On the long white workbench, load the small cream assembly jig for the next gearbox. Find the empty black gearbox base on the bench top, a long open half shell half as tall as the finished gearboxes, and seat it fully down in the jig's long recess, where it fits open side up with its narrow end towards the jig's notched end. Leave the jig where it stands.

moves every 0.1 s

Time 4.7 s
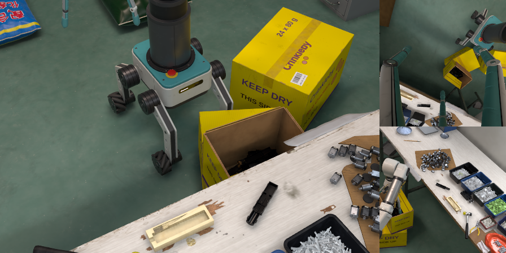C550 R449680493500600500585500553175t500404700i583548700m417548700e375648519

R502498501
B500499503
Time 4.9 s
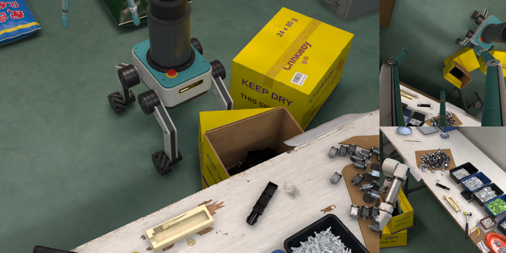C550 R449680493500600500585500553175t500404700i583548700m417548700e375648519

B498496509
B497492518
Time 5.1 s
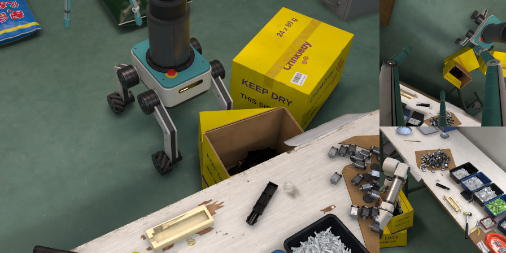C550 R451680492500600500584500554175t500404700i583548700m417548700e375648518

B495488528
B494485538
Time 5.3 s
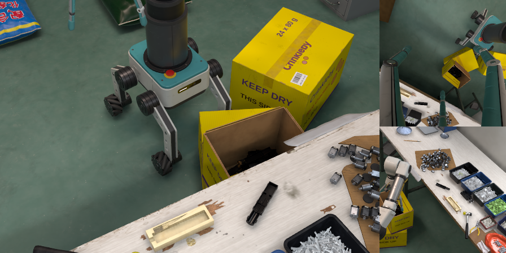C550 R454680490500600500581500558175t500404700i583548700m417548700e377647513

B492481546
B492478554
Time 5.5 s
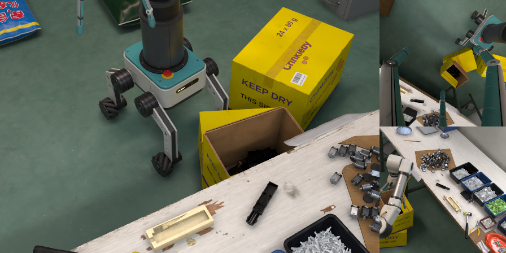C550 R458680488500600500577500564175t500404700i583548700m417548700e380647506

B491475561
B490472567
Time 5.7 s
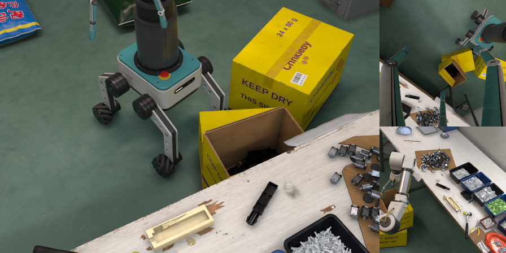C550 R465680484500600500571500571175t500404700i583548700m417548700e385647496

B489470573
B488468577
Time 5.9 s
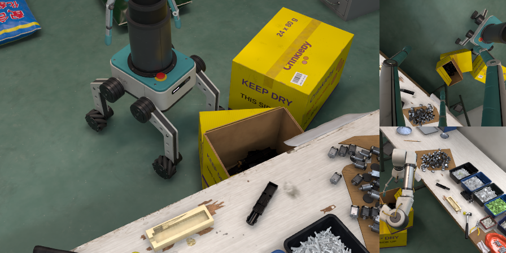C550 R473680482500600500562500578175t500404700i583548700m417548700e392647485

B488467580
B488466582
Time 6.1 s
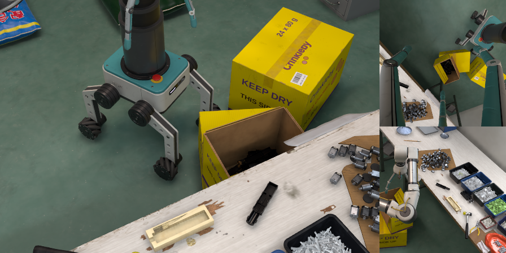C550 R482680480500600500552500585175t500404700i583548700m417548700e401647473

B488466583
B488466583
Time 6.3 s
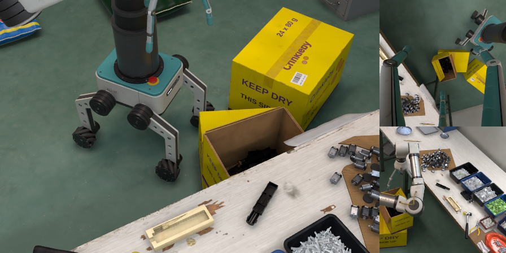C550 R492680479500600500541500591175t500404700i583548700m417548700e412648462

B488466581
B488467579
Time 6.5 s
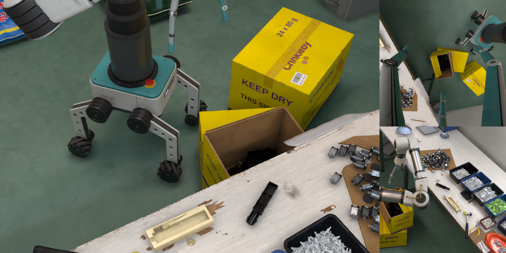C550 R501680479500600500530500595175t500404700i583548700m417548700e425648453

R500498502 B489469575
B490471570
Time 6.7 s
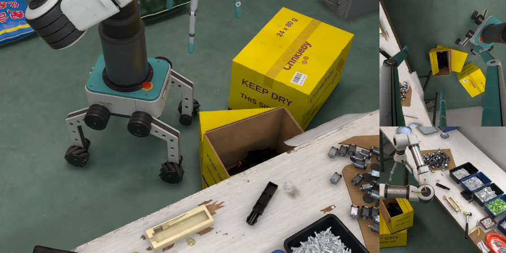C550 R510680480500600500520500598175t500404700i583548700m417548700e437648446

B490473565
B491476558
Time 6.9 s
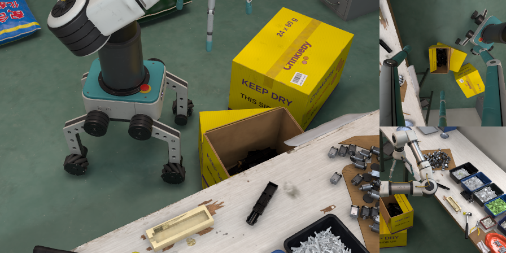C550 R517680482500600500510500599175t500404700i583548700m417548700e448648441

B492479551
B493483543
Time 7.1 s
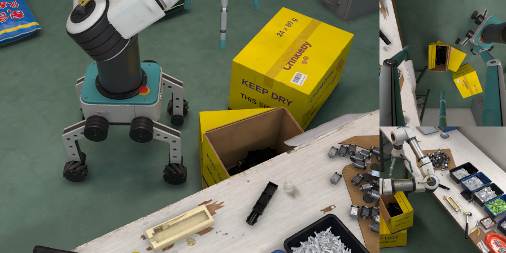C550 R522680484500600500503500600175t500404700i583548700m417548700e457648437

B494486534
B496490524
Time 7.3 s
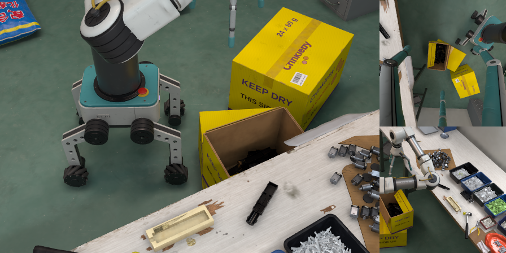C550 R525680485500600500499500600175t500404700i583548700m417548700e464648436

B498494515
hold
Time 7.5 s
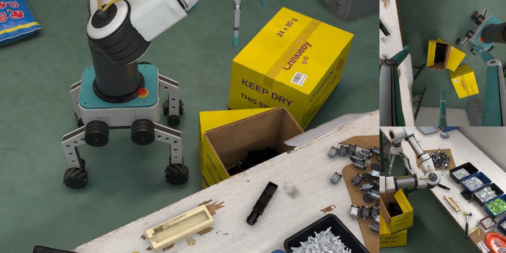C550 R527680486500600500497500600175t500404700i583548700m417548700e467648435

hold
hold
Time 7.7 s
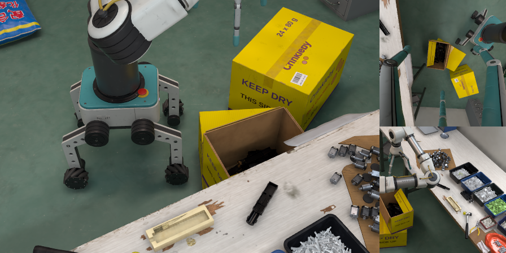C550 R527680486500600500497500600175t500404700i583548700m417548700e468648435

hold
hold
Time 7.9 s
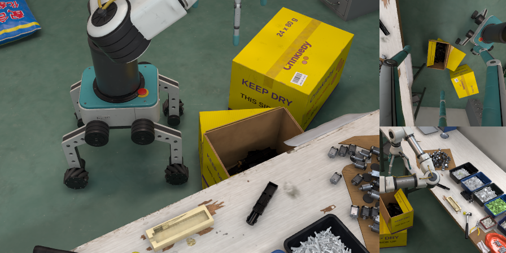C550 R527680486500600500497500600175t500404700i583548700m417548700e467648435

R502498494500498500500t500503500i497499500m503499500
R503499484500496500500t500509500i492496500m508496500
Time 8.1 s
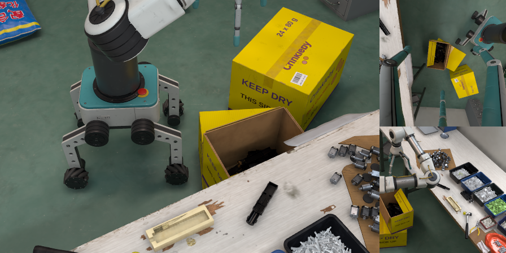C550 R527680485500600500495500600174t500406700i581547700m419547700e466647435

R505501470500492500500t500512500i490494500m510494500
R507503458500489500500t500511500i491494500m509494500
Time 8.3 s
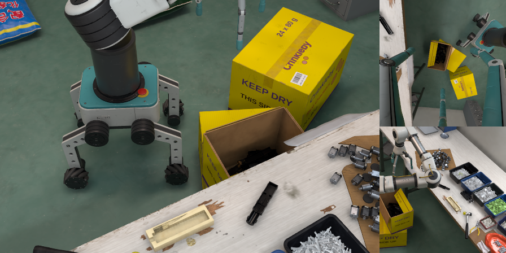C550 R528681479499600500490500600157t500415700i573543700m427543700e459639435

R509508449500487499500t500511500i491494500m509494500
R510512445500486499500t500511500i491495500m509495500
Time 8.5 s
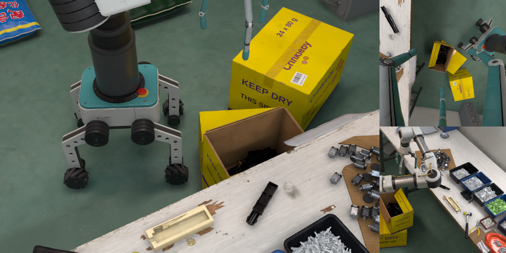C550 R529683470499600501482499598143t500423700i568539700m432539700e451630435

R509516445500485499500t500511500i491495500m509495500
R509518446499485499500t500511500i490495500m510495500
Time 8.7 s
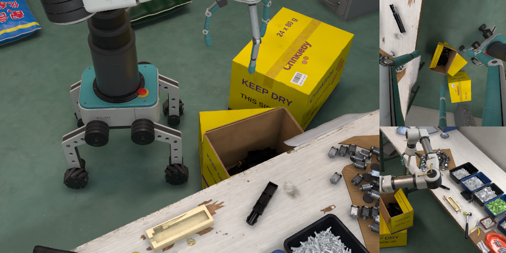C550 R531686460499600501473499596129t500430700i562536700m438536700e447627436

R509521447499485499500t500511500i490495500m510495500
R508523448499485499500t500511500i490494500m510494500e497502500
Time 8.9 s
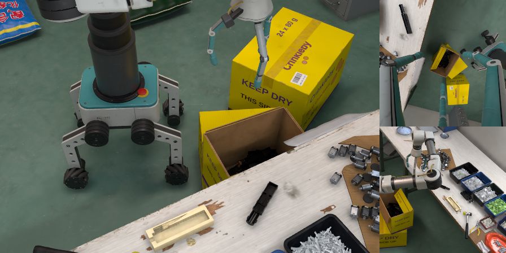C550 R533690450500600501464499593114t500438700i555532700m445532700e445626437

R508526449499485499500t500511500i490494500m510494500e500506499
R508528450499485499500t500511500i490494500m510494500
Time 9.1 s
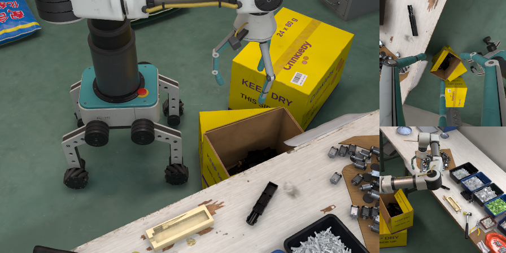C550 R534695440500600501456499590098t500445700i548528700m452528700e444626437

R508530451499486500500t500510500i490494500m509494500
R507531452499486500500t500510499i488493499m512493499
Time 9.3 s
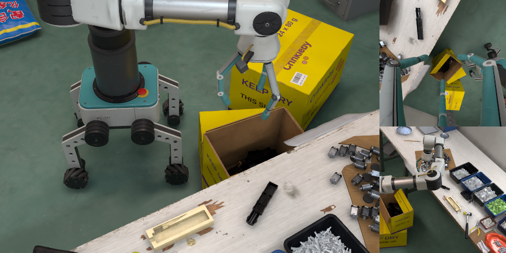C550 R535700432500600501448499586084t500452700i542524700m458524700e445628436

R507533453499485499500t500501500i499499500m501499500
R507534454499485499500t500499500i501500500m500501500
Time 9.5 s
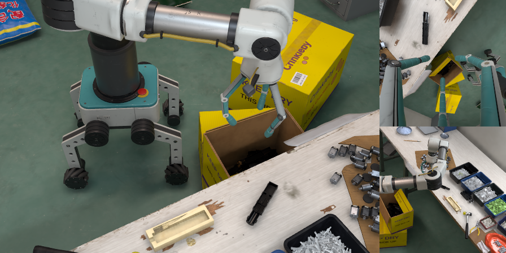C550 R536706423500600501441499580079t500453699i540523700m460523700e447630436

R507535456499485499500m498501500
R507537457499486500500
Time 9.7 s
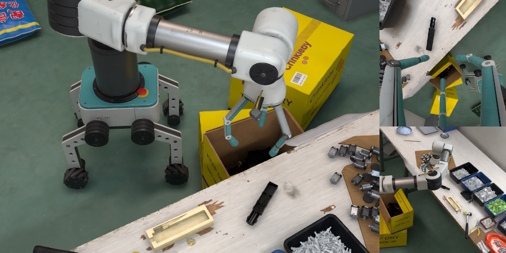C550 R538713415500600501433499575081t500453700i541523700m460523699e450632435

R507538459499486500500
R506538461499485499500
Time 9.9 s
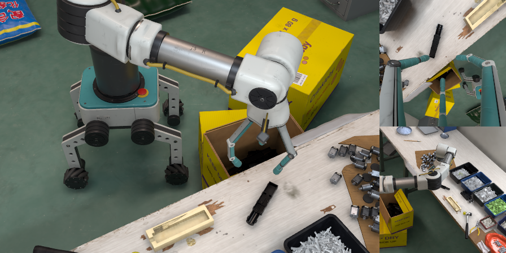C550 R539720407499600501427499569081t500453700i541523700m460523699e453636435

R505536466499485499500
R504532471499486499500
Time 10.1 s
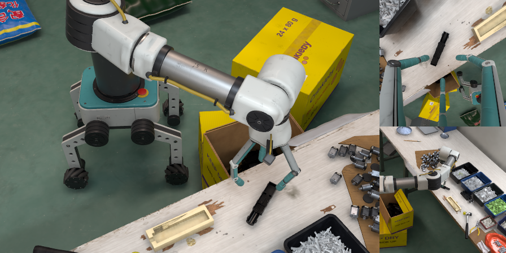C550 R540727401500600501421499561081t500453700i541523700m460523699e456640434

R502525480499489500500
R501517487499493500500
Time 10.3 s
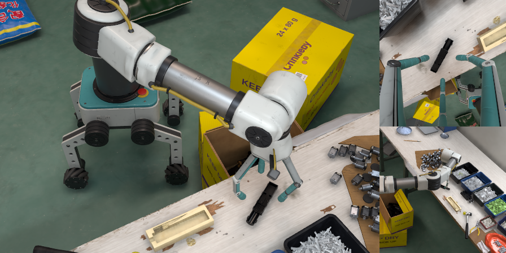C550 R540732397500600501417499556081t500453700i541523700m460523699e459643434

R500508495499496499500
hold
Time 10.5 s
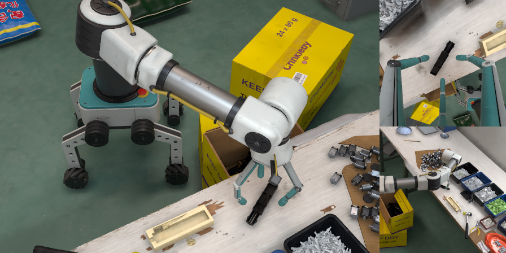C550 R541733396500600501416499554081t500453700i541523700m460523699e460645434

R499499501
R499498501499500500500
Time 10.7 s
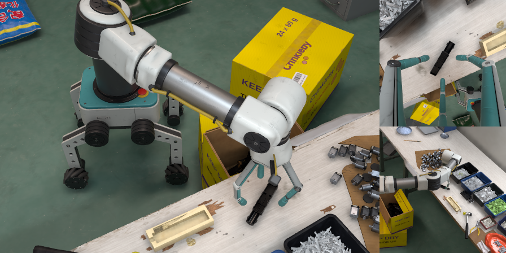C550 R541733396500600500416500554081t500453700i541523700m460523699e460644434

hold
hold
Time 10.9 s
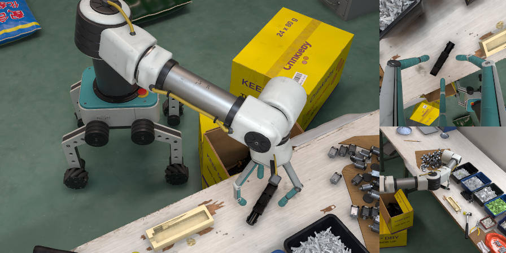C550 R541733396500600500416500554081t500453700i541523700m460523699e460644434

R500501502
R500504501t500503500i497499500m502499500
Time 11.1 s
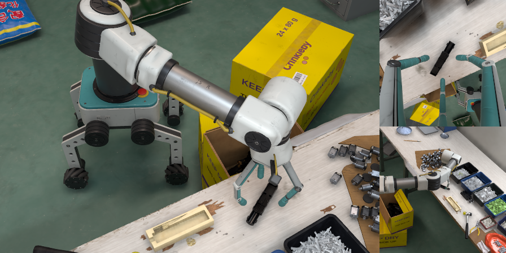C550 R541734396500600500416500554081t500453700i541523700m460523699e460644434

R500508501t500508500i493496500m507496500
R499509500t500512500i489494500m510494500
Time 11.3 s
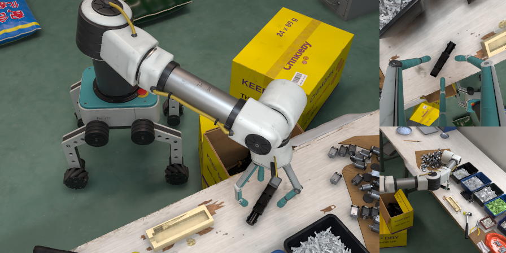C550 R541735396500600500416500554070t500459700i536521700m464521699e460645434

R499509501t500512500i489494500m510494500
R499509500t500501500i498499500m502499500
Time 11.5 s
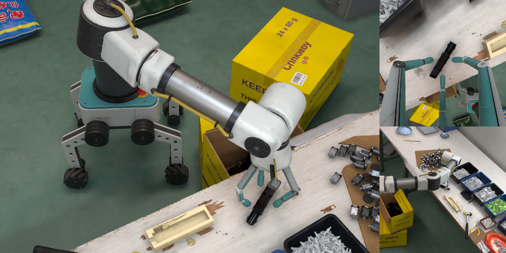C550 R541737396500600500416500554057t500465700i530517700m469517699e461646434

R499507501t500506499i493496499m508496499
R498505501t500503500i498499500m502499500
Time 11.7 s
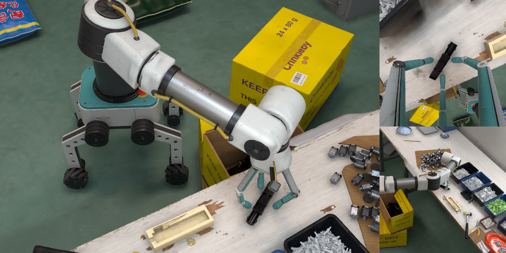C550 R541739396500600500416500554050t500468699i527516699m473516699e461646434

Rt500505500i496498500m504498500
Ri497498500m502499500
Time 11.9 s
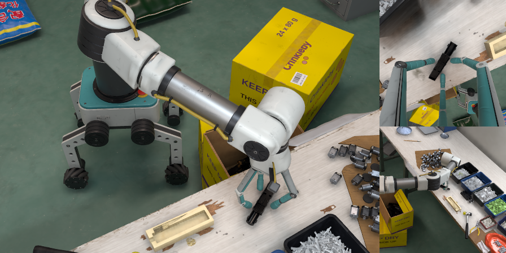C550 R541740396500600500416500554047t500470699i526515699m474515699e461646434

Rt500506499i491495498m509495498
Rt500504500i498499500m503498500
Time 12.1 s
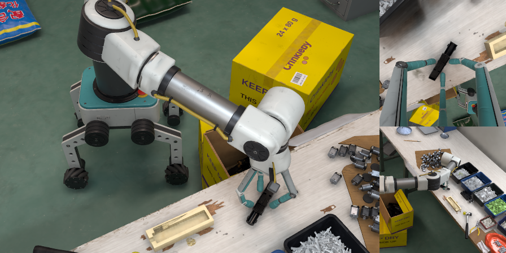C550 R541740396500600500416500554037t500473699i520512698m479512698e461646434

Rt500508501i495497501m505497501
Rt500510500i498499501m506496501
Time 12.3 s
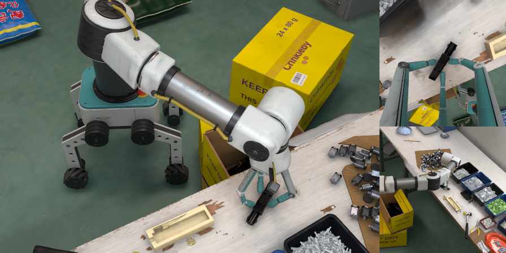C550 R541740396500600500416500554033t500477700i520512700m480512699e461646434

Rt500505500i496498500m503498500
hold
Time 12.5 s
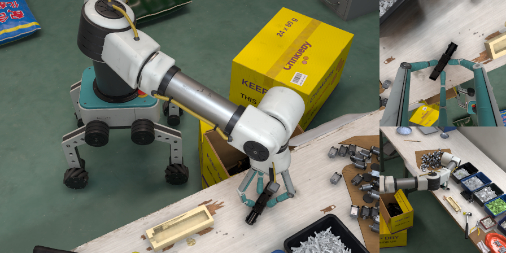C550 R541740396500600500416500554031t500479700i519512700m481512700e461646434

Rt500506498i493494498m506495498
Rt500510497i488491496m512492496
